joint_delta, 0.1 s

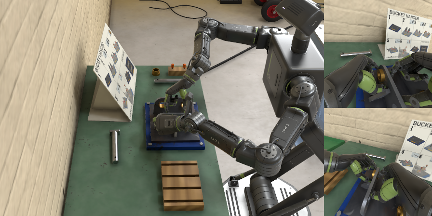R joints 92 19 -92 102 52 -59 103, 510 96 966, -1 51 -86, 100 2 0, 29, tips 15 16 124, 15 78 125, 6 43 74, -10 40 66, -22 39 60. L joints 67 55 -71 101 78 -35 60, 556 130 939, 0 -73 -68, -100 -1 1, 32, tips 15 -14 124, 15 -79 125, 6 -44 74, -10 -40 66, -21 -40 59. Torso joints 373. Base. Camera 646 1501 2072, -4 -79 -61, -100 3 3

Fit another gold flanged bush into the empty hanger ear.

R500500500500500500500499t500499500i500500500m500500499r500500500l500500499 L498506502499510501489501t500500500i500500500m500500500r500500500l500501500 B500500500
